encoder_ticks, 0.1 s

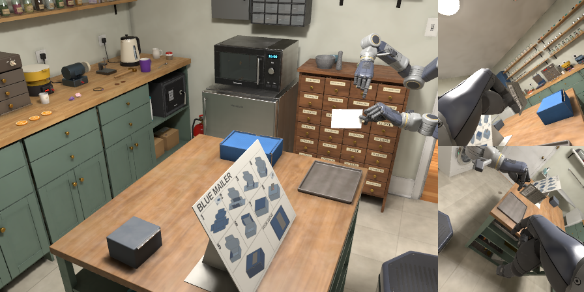R joints 47 56 -49 90 85 -103 -53, 461 -186 1121, 1 4 -100, 8 100 4, 51, tips 15 1 125, 15 92 125, 6 44 74, -10 41 66, -22 39 60. L joints -39 -16 3 115 90 41 -95, 473 110 1105, 86 9 -50, -50 -5 -87, 0, tips 12 -61 114, 22 -24 111, 6 -48 64, -10 -43 56, -22 -42 51. Torso joints 708. Base. Camera 556 1578 1685, 29 -85 -45, -95 -32 -2
2579,2684,1490,3073,3015,881,1445,51,15,1,125,15,92,125,6,44,74,-10,41,66,-22,39,60,1608,1861,2082,3355,3067,2520,971,0,12,-61,114,22,-24,111,6,-48,64,-10,-43,56,-22,-42,51,708,0,0,2048

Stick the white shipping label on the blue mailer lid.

2579,2684,1490,3073,3015,880,1445,51,15,2,125,14,92,125,6,44,74,-10,41,66,-21,39,60,1608,1862,2081,3355,3067,2521,970,0,19,-77,105,24,-17,105,6,-46,64,-11,-43,56,-21,-41,51,708,22,-47,2098
